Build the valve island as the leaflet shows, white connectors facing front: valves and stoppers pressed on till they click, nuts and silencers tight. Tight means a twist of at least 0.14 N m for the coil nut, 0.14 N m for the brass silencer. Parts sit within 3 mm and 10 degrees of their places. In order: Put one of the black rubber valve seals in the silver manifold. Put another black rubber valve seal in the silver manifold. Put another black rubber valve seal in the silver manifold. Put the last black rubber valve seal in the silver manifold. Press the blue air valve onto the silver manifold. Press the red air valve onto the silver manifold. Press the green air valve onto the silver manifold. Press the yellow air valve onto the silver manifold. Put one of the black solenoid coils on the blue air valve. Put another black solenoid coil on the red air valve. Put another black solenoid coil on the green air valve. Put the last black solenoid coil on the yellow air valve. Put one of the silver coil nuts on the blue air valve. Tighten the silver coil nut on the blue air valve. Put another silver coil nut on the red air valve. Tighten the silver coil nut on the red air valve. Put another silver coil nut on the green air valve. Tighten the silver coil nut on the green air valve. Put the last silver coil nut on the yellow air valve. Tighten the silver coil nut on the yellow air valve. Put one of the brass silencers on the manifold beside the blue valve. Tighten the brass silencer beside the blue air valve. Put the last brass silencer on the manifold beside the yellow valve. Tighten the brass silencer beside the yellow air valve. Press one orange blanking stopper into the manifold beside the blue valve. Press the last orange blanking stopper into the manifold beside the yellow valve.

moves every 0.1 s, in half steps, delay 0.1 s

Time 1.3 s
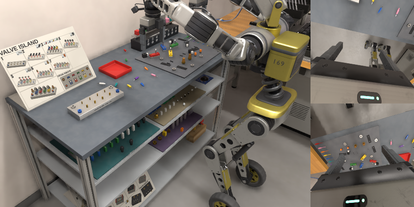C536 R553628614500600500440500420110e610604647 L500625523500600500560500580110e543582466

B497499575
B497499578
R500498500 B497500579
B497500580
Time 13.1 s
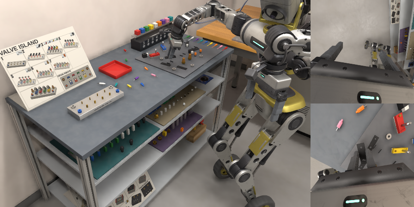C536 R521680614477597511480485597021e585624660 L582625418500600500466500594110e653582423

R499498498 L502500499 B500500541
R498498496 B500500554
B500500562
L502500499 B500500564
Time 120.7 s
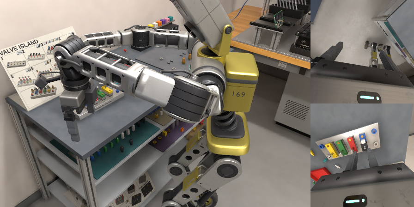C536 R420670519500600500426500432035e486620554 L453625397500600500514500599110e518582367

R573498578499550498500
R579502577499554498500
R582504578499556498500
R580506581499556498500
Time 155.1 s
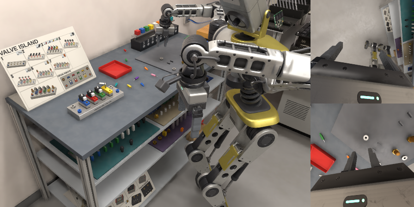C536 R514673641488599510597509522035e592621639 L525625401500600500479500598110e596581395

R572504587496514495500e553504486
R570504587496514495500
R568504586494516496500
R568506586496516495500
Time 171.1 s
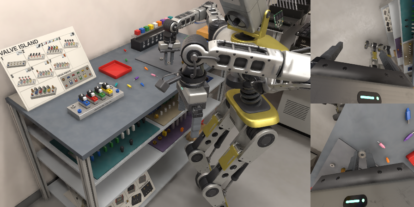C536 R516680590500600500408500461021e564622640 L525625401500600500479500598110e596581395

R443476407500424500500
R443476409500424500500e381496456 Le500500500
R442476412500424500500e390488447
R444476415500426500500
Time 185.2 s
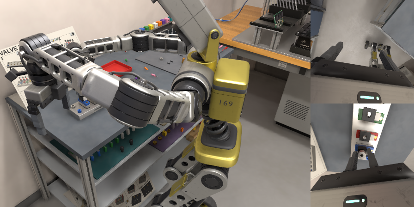C536 R417681516500600500597500477029e485625542 L432625402500600500529500596110e491581362

R500500500500390500500
R500498500500390500500
R500498500500388500500
R499500498500388500500
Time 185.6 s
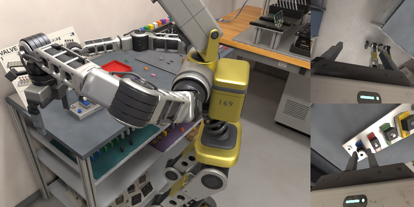C536 R417680516500600500575500566029e484625541 L432625402500600500529500596110e491581362

R499500498500390500500
R499498498500390500500
R500498500500390500500
R500500500500390500500
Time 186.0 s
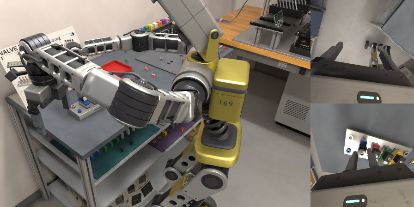C536 R417680516500600500512500599029e484624541 L432625402500600500529500596110e491581362

R500500500500390500500
R500500500500388500500
R500500500500388500500
R500498500498390501500
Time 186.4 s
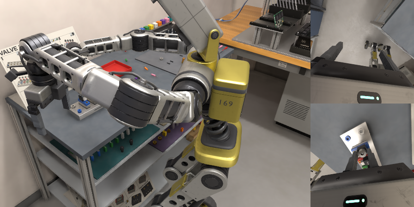C536 R417680516500600500433500574029e484624541 L432625402500600500529500596110e491581362

R500498500500390500500
R500498500500390500500
R500500500500390500500
R498500501500390500500
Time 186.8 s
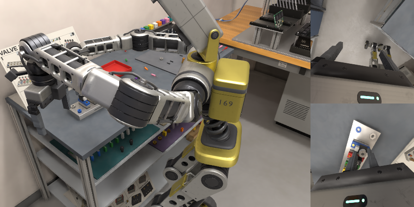C536 R417680516500600500400500499029e484624541 L432625402500600500529500596110e491581362

R500500500500390500500
R500498500500390500500
R500498500500390500500
R498498501500390500500
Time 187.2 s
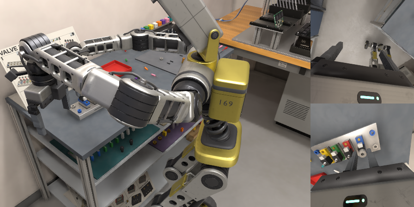C536 R417679515500600500434500425029e484624541 L432625402500600500529500596110e491581362

R498500501500396500500
R500500500500436500500
R502500499500478500486
hold
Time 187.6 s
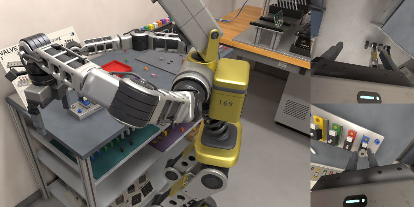C536 R417679515500600500488500401029e484624541 L432625402500600500529500596110e491581362

hold
hold
R500500500500508500494
R498500501500546500500
R498500501500588500500
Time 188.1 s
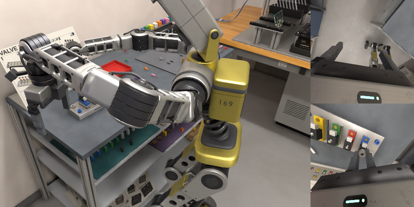C536 R417679515500600500486500401020e484624541 L432625402500600500529500596110e491581362

R500500500500608500500
R501500502500610500500
R501500502500610500500
R501500502500610500500
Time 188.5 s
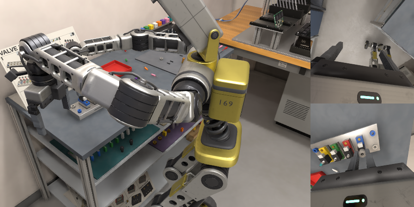C536 R417679515500600500423500437020e484624541 L432625402500600500529500596110e491581362

R501502502500610500500
R501502502500610500500
R501502502500612500500
R501500502500612500500
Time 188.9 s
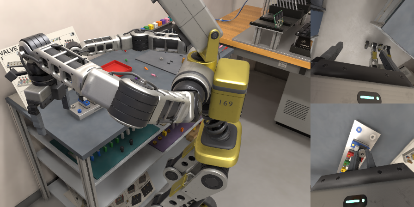C536 R416679515499600500401499515020e484624541 L432625402500600500529500596110e491581362

R501500502500610500500
R501500502500610500500
R503500501500610500500
R503502501500610500500
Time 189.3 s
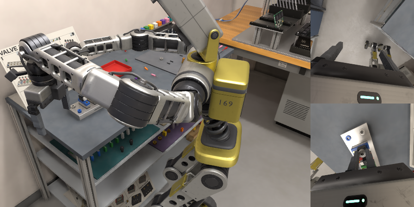C536 R416679516500600500455500589020e484624541 L432625402500600500529500596110e491581362

R503502501499610498500
R503502501499610498500
R503502501500610500500
R503502501500610500500
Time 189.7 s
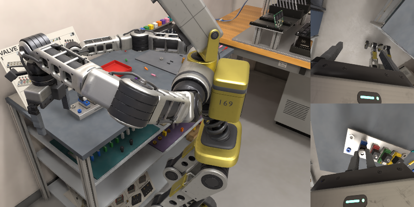C536 R417680516500600500527500596020e484624541 L432625402500600500529500596110e491581362

R503502501500610500500
R503502501500610500500
R503502501497610499500
R502502499497610499500
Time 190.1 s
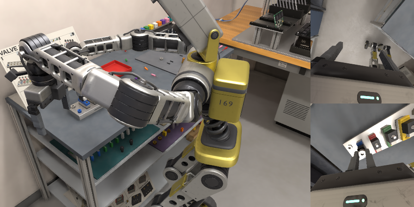C536 R417680516499600500590500544020e484624541 L432625402500600500529500596110e491581362

R502502499500610500500
R502502499500610500500
R500502500499612498500
R500502500500604500500
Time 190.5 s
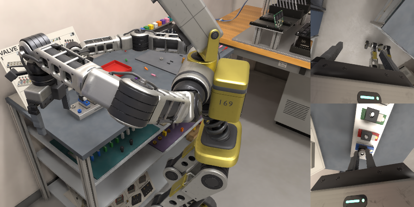C536 R417680516499600500593501463020e484624541 L432625402500600500529500596110e491581362

R500502500500564500500
hold
hold
hold
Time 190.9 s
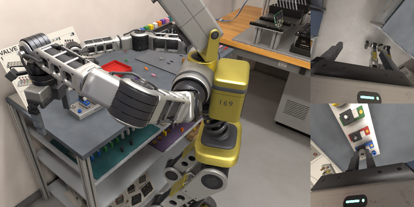C536 R417680515500600500564500423020e484624541 L432625402500600500529500596110e491581362

R500502500500500500515
R500502500500500500509
hold
hold
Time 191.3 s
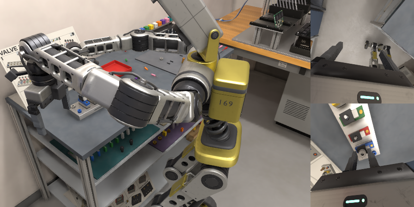C536 R417680516500600500563500423029e484624541 L432625402500600500529500596110e491581362

R500500500500474500500
R500500500500430500500
R500500500500400500500
R500500500500390500500
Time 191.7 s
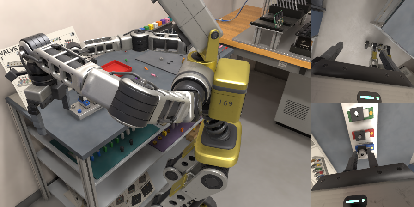C536 R417680516500600500586500449029e484624541 L432625402500600500529500596110e491581362

R500500500500390500500
R500500500500390500500
R500500500500390500500
R500498500500390500500
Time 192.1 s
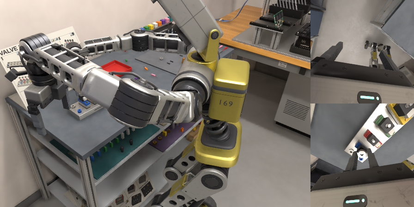C536 R417680516500600500595500531029e484624541 L432625402500600500529500596110e491581362

R499498498500390500500
R500500500500388500500
R500500500500388500500
R500500500500390500500
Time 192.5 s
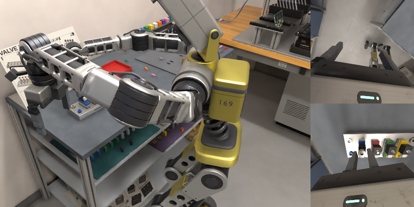C536 R417680516500600500540500592029e484624541 L432625402500600500529500596110e491581362

R500500500500390500500
R500500500500390500500
R500500500500390500500
R500500500500390500500
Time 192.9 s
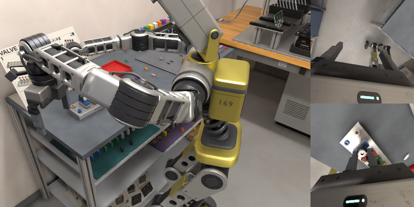C536 R417680516500600500449500586029e484624541 L432625402500600500529500596110e491581362

R500500500500390500500
R500500500500388500500
R500500500500388500500
R498500501500390500500
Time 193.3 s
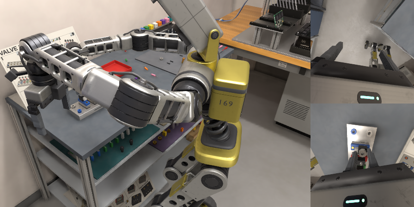C536 R417680516500600500402500518029e484624541 L432625402500600500529500596110e491581362

R498500501500390500500
R500500500500390500500
R500500500500390500500
R500500500500390500500
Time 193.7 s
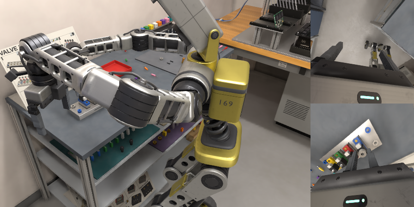C536 R417680516500600500415500447029e484624541 L432625402500600500529500596110e491581362

R500500500500390500500
R500500500500390500500
R500500500500414500500
R500500500500460500500
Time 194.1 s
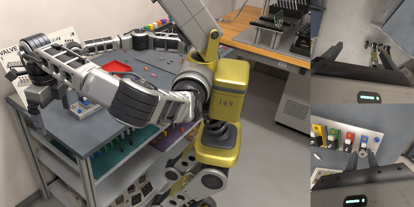C536 R417680515499600500486500401029e484624542 L432625402500600500529500596110e491581362

R500500500500490500486
hold
hold
hold
R500500500500526500494
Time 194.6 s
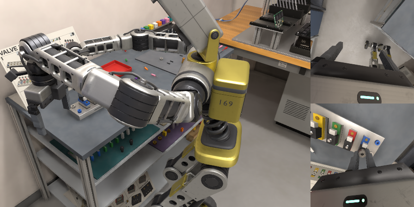C536 R417680515499600500491500400020e484624542 L432625402500600500529500596110e491581362

R500500500500570500500
R500500500500600500500
R500500500500608500500
R500500500500610500500
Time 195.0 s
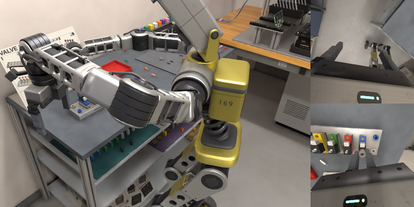C536 R417680515499600500439500421020e484624541 L432625402500600500529500596110e491581362

R501500502500610500500
R501500502500610500500
R501500502500610500500
R501500502500612500500
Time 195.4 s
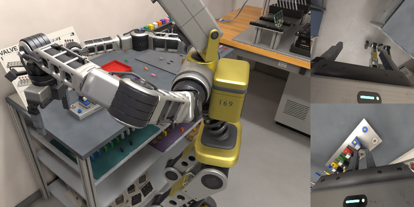C536 R416680515500600500402500482020e484624541 L432625402500600500529500596110e491581362

R501500502500612500500
R501500502500610500500
R503500501500610500500
R503502501500610500500
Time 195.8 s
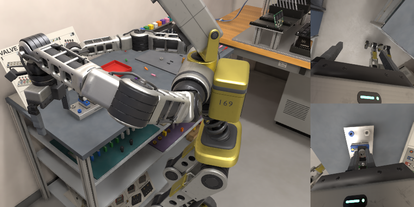C536 R416680516500600500428500570020e484624541 L432625402500600500529500596110e491581362

R503502501500610500500
R503502501500610500500
R503502501500610500500
R503502501500610500500
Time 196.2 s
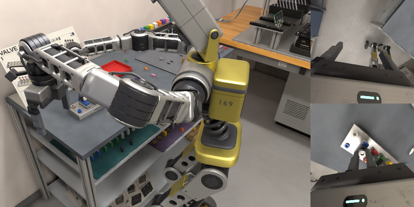C536 R417680516500600500494500600020e484624541 L432625402500600500529500596110e491581362

R503502501500610500500
R502502499500610500500
R502502499500610500500
R502502499500610500500
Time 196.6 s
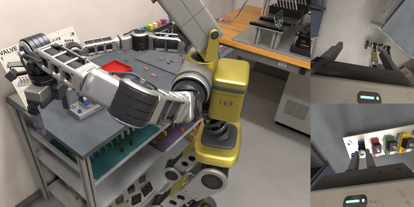C536 R417680516500600500577500563020e484624541 L432625402500600500529500596110e491581362

R502502499500610500500
R502502499498610501500
R502502499498610501500
R502502499500610500500
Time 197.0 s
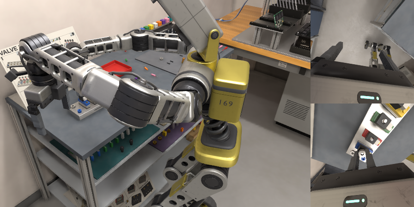C536 R417680516499600500600501495020e484624541 L432625402500600500529500596110e491581362

R502502499500610500500
R500500500500586500500
R500500500499540498500
R500500500500510500500
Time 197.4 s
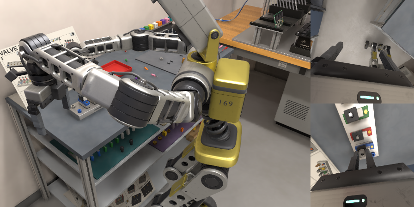C536 R417680515500600500568501427020e484624541 L432625402500600500529500596110e491581362

hold
hold
R500500500500500500515
R500500500500500500509
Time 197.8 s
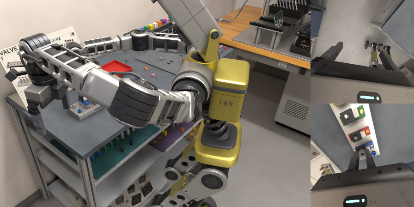C536 R417680515500600500565500424022e484624541 L432625402500600500529500596110e491581362

hold
hold
R500500500500474500500
R500500500500428500500
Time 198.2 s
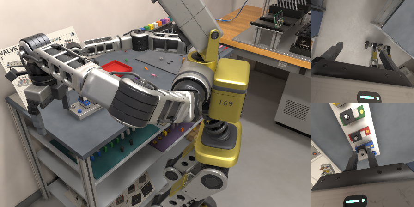C536 R417680515500600500565500424029e484624541 L432625402500600500529500596110e491581362

R500500500500400500500
R500500500500392500500
R500500500500390500500
R500500500500388500500
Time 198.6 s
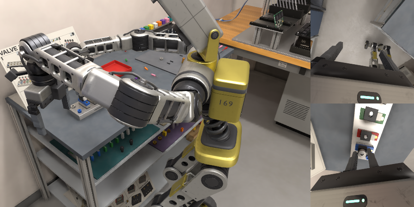C536 R417680516500600500598500480029e484624541 L432625402500600500529500596110e491581362

R500500500500388500500
R500500500500390500500
R500500500500390500500
R500500500500390500500
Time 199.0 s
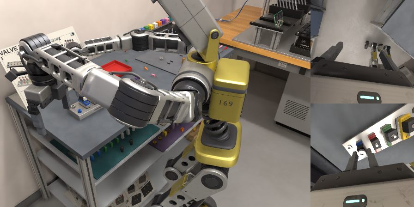C536 R417680516500600500580500561029e484624541 L432625402500600500529500596110e491581362

R500500500500390500500
R500500500500390500500
R500500500500390500500
R500500500501388502500
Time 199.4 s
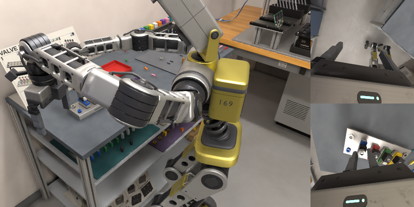C536 R417680516500600500508500600029e484624541 L432625402500600500529500596110e491581362

R500500500501388502500
R500500500500390500500
R500500500500390500500
R500500500500390500500
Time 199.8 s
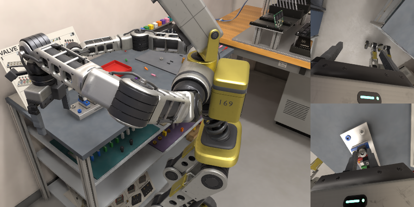C536 R417680516500600500430500572029e484624541 L432625402500600500529500596110e491581362

R499500503500390500500
R498500501500390500500
R500500500500390500500
R500500500502390499500
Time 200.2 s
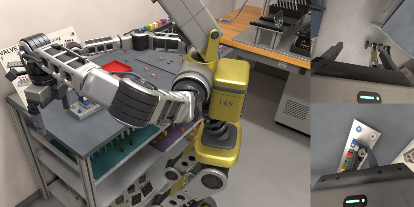C536 R416680516500600500401500485029e484624542 L432625402500600500529500596110e491581362

R501500502502390499500
R500500500500388500500
R500500500500388500500
R500500500500390500500
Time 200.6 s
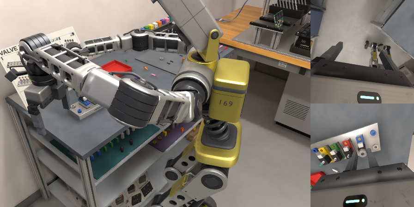C536 R417680516500600500437500422029e484624541 L432625402500600500529500596110e491581362

R500500500500416500500
R500500500500460500500
R500500500500490500486
hold
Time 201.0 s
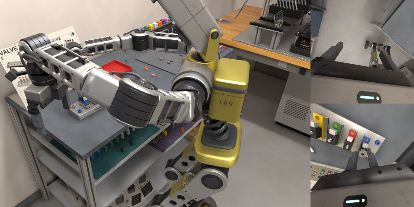C536 R417680516499600500493500400026e484624542 L432625402500600500529500596110e491581362

hold
hold
R501500502500526500494
R501500502500572500500
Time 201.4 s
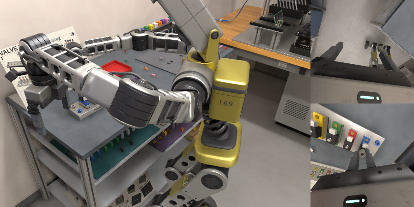C536 R417680515499600500490500401020e484624542 L432625402500600500529500596110e491581362

R501500502500602500500
R501500502500612500500
R501500502499614498500
R501500502499614498500
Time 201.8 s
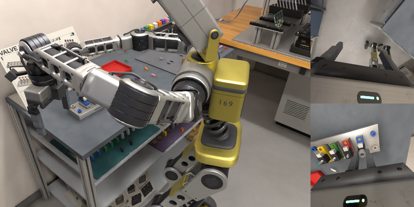C536 R416680515500600500418500443020e484624541 L432625402500600500529500596110e491581362

R501500502500614500500
R501500502500614500500
R501500502500614500500
R501500502500614500500
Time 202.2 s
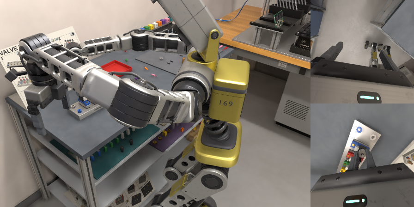C536 R416680516500600500401500515020e484624541 L432625402500600500529500596110e491581362

R501500502500614500500
R503500501500614500500
R503502501500614500500
R503502501500614500500
